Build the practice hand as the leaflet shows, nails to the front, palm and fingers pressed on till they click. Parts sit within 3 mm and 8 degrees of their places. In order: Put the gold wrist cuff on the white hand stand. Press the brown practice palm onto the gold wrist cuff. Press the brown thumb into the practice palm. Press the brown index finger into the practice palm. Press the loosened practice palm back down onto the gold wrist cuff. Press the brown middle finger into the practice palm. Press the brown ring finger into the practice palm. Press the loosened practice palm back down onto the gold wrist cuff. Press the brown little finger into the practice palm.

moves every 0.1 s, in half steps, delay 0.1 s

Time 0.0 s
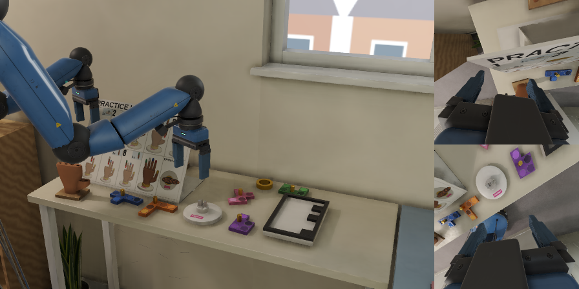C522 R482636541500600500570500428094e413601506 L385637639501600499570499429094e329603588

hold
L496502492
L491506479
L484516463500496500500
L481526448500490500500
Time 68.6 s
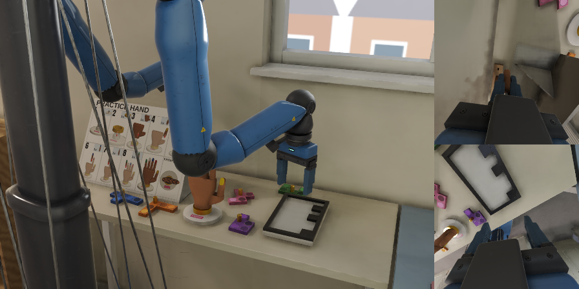C522 R551642528501600500571500429074e487598483 L477638637505600497461499408014e422585577

L590466436
L577472423
L554482409
L520492397
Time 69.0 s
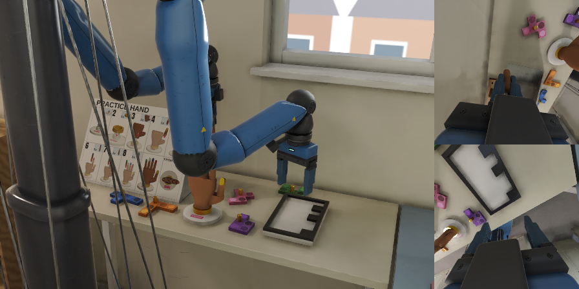C522 R551642528500600500571500429074e487598483 L496631622506600497461499408014e431582573

L493500392
L479506393500500500500
L473508395
L471508393
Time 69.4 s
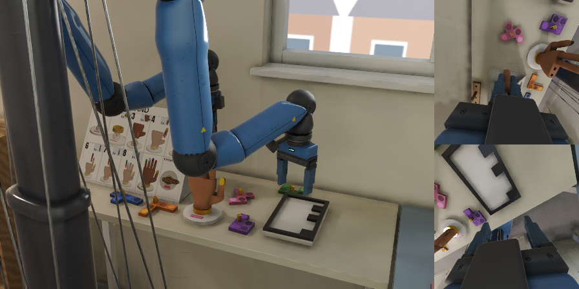C522 R551642528500600500571500429074e487598483 L494631598506600498461500408013e425590560

L471508393
L474508394
L476510403
L480510417
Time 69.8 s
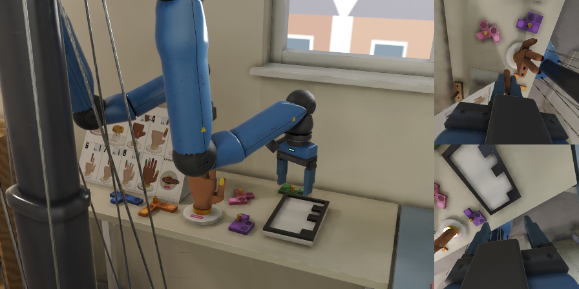C522 R551642528500600500571500429074e487598483 L488633574506600498461500408013e414595548

L485516441
L493524470
L498522491
L499512498
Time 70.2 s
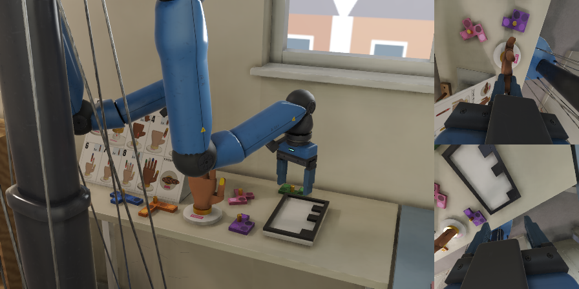C522 R551642528501600500571500429074e487598483 L485637563506600497461499408013e407597543

hold
hold
L500498500
hold
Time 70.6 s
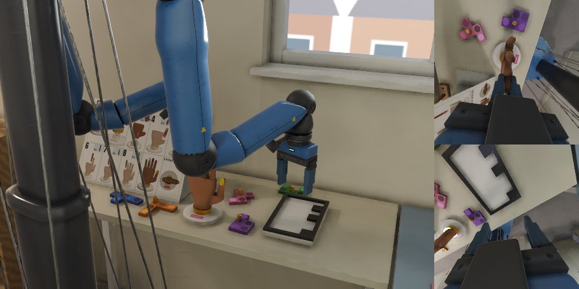C522 R551642528500600500571500429074e487598483 L485638563506600497461499408013e406597543

hold
hold
L497504502
L495508504499500498500
L496510501
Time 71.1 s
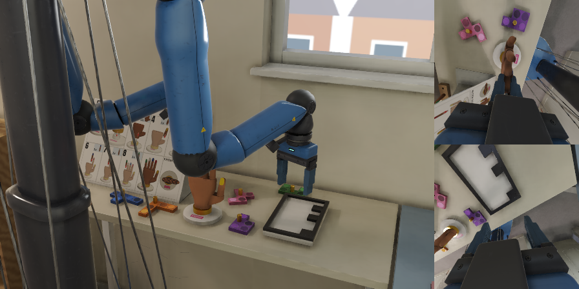C522 R551642528500600500571500429074e487598483 L485638564506600497461499408013e406597543

L498508501
L498506501
L498506501
hold
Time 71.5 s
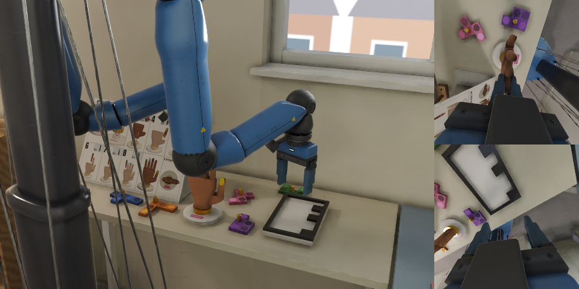C522 R551642528501600500571500429074e487598483 L484640564506600496461499408013e405597543

hold
L498502501
hold
hold
L500504500
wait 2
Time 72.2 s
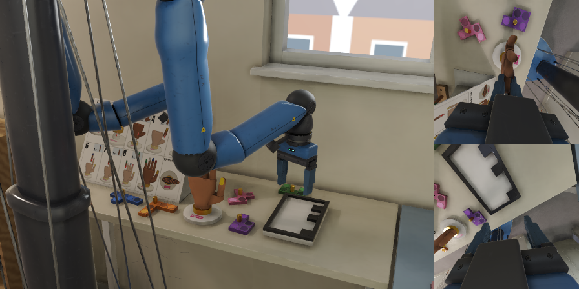C522 R551642528500600500571500429074e487598483 L485641564507600496461499408013e405598543

hold
hold
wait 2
L500504500
L500508500
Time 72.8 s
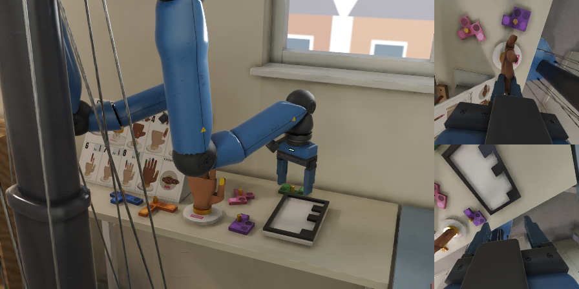C522 R551642528500600500571500429074e487598483 L485641564506600496461499408013e405598543

L499510498
L497508500
L497506500
hold
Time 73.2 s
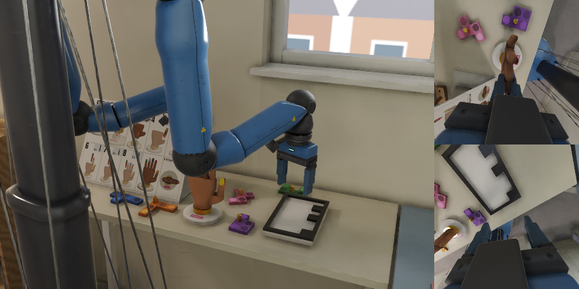C522 R551642528500600500571500429074e487598483 L485643564507600496461499408013e405598543

hold
hold
L500502500500500500525
hold
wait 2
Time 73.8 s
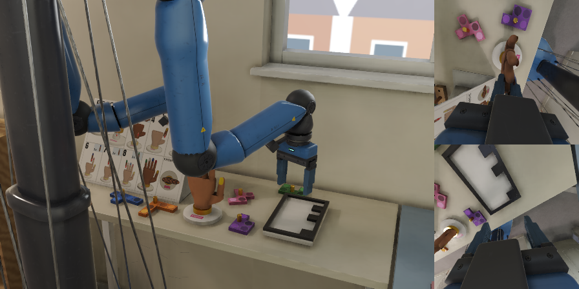C522 R551642528501600500571500429074e487598483 L484643564506600497461499408013e405598543

hold
hold
hold
hold
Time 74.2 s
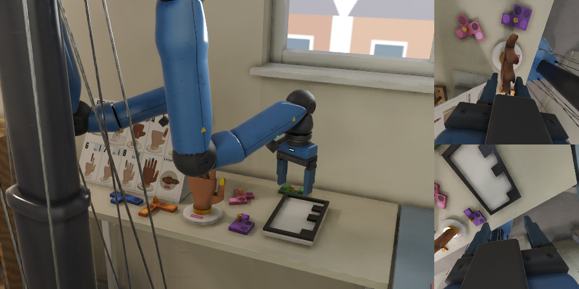C522 R551642528500600500571500429074e487598483 L484644564506600496461499408038e405598543

L505508496501500502508
L509518496502500506500
L514524495503500508500
L514528495503500508500
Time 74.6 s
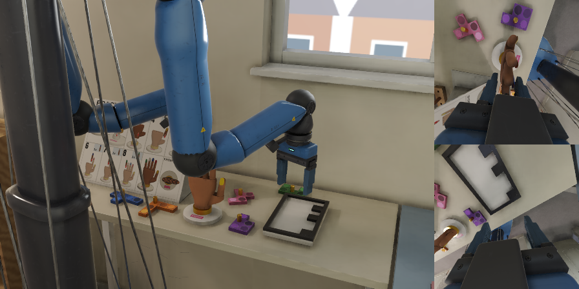C522 R551642528501600500571500429074e487598483 L485646564504600497461499408038e406597543

L510526497502500506500
L506518498
L500508500
L497502500500500500500
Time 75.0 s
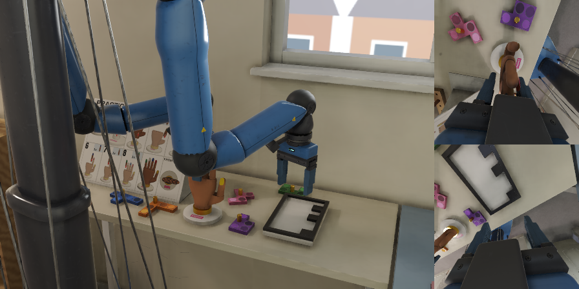C522 R551642528500600500571500429074e487598483 L488651563500600499461499408046e410597543

hold
hold
L500500500500500500460
L500500500500500500460
L500500500500500500460
